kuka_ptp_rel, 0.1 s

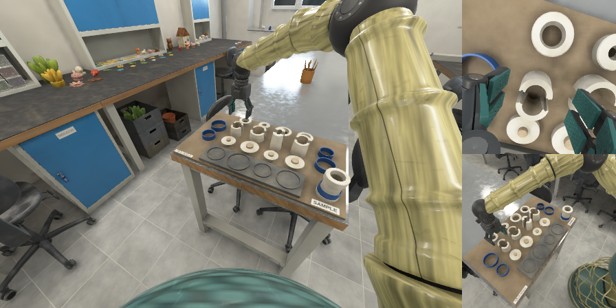R joints 127 3 28 68 -26 -65 55, 915 -33 983, 1 0 -100, -46 -89 -1, 81. Torso joints 545. Base. Camera 134 1 1401, 74 1 -67, 2 -100 0

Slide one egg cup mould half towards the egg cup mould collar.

PTP_REL {A1 1.83, A2 0.06, A3 0.50, A4 1.27, A5 0.32, A6 -0.61, A7 0.66}
GRIP(110.8)
